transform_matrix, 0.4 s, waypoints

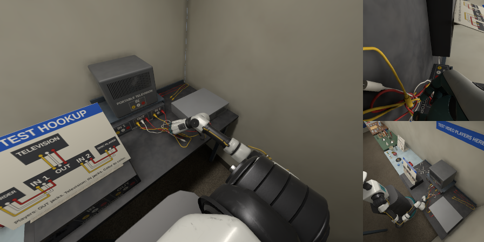R 490 -332 62, 73 -8 -68, 10 100 -1, 11, tips 15 29 125, 15 65 126, 7 44 74, -10 40 66, -21 39 59. Base. Head -38 45. Camera 66 -55 668, 53 -43 -73, -62 -79 1
matrix: -0.675 0.099 0.731 0.490 0.061 0.995 -0.079 -0.332 -0.735 -0.009 -0.678 0.062; gripper: 0.011; thumb: 0.015 0.029 0.125; index: 0.015 0.065 0.126; middle: 0.007 0.044 0.074; ring: -0.010 0.040 0.066; little: -0.021 0.039 0.059
base: 0.000 0.000 0.000
head: -0.667 0.790

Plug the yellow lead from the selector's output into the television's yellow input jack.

matrix: -0.633 0.185 0.751 0.492 0.120 0.983 -0.141 -0.328 -0.764 0.001 -0.645 0.059; gripper: 0.010; thumb: 0.016 0.028 0.125; index: 0.016 0.066 0.126; middle: 0.007 0.043 0.073
base: 0.000 0.000 -0.001
